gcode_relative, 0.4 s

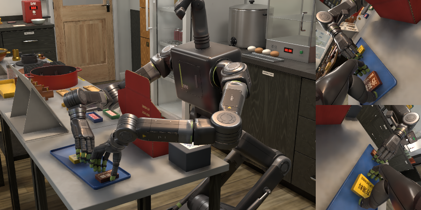R 596 0 780, 22 2 -97, -8 100 0, 71, tips 15 4 125, 21 90 126, 4 89 126, -12 90 122, -27 90 109. L 576 175 780, 23 1 -97, -4 100 0, 63, tips 15 -8 125, 21 -86 126, 4 -86 125, -12 -86 121, -28 -89 109. Base. Camera 1068 1360 1443, -48 -82 -31, -86 51 -1

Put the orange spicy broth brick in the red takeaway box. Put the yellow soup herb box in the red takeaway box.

T1 G91 G1 X0.0 Y0.0 Z0.0 A0.0 B0.0 C0.0 S63.7
T1 M100 (thumb) -0.1 4.6 0.0
T1 M100 (index) 0.0 -4.0 0.0
T1 M100 (middle) 0.0 -5.2 0.0
T1 M100 (ring) 0.0 -5.9 0.1
T1 M100 (little) -0.7 -6.2 0.1
T2 G91 G1 X0.0 Y0.0 Z0.0 A0.0 B0.0 C0.0 S54.9
T2 M100 (thumb) -0.1 -5.2 0.0
T2 M100 (index) 0.0 4.2 0.0
T2 M100 (middle) 0.0 5.6 0.0
T2 M100 (ring) 0.0 5.2 0.0
T2 M100 (little) -0.3 5.8 0.0
